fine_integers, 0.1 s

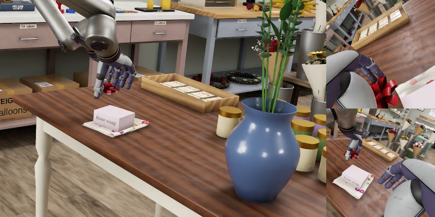R 482 -201 208, -1 31 -95, 81 56 17, 89, tips 16 -2 137, 27 104 138, 6 105 138, -17 105 134. L 597 115 109, 1 0 -100, -81 -59 -1, 73, tips 16 -6 137, 26 -95 138, 6 -97 138, -15 -91 134. Camera -39 -1638 626, 42 86 -29, 91 -41 10
48211,-20148,20785,-13449,-26393,-4109,8947,1594,-161,13697,2734,10388,13791,550,10484,13783,-1663,10483,13383,59681,11510,10947,-27951,14146,-105,7306,1629,-639,13651,2649,-9502,13803,550,-9689,13786,-1540,-9125,13388

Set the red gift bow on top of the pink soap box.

48204,-20153,20791,-13446,-26389,-4124,8949,1542,-124,13694,2722,10391,13788,550,10500,13783,-1684,10525,13402,59597,6418,10702,-27955,14170,-109,5827,1638,-1268,13661,2653,-9142,13810,550,-9450,13745,-1535,-8973,13387
